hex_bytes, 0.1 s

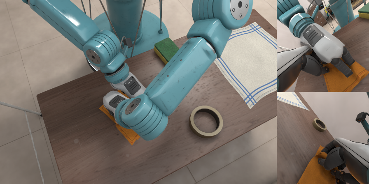R 2 586 259, 0 100 0, 72 0 -69, 3, tips 16 41 121, 21 56 123, 4 60 123. L -52 570 223, 0 100 0, 72 0 -69, 1, tips 16 -35 125, 26 -50 125, 4 -51 126. Camera 1099, 0 89 46, 100 0 0

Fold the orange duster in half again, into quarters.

8097FA7FB800800800FFF80A80E8027FE7F18038007EF8038017FF7F8800800800FF8800800800800800800800800800
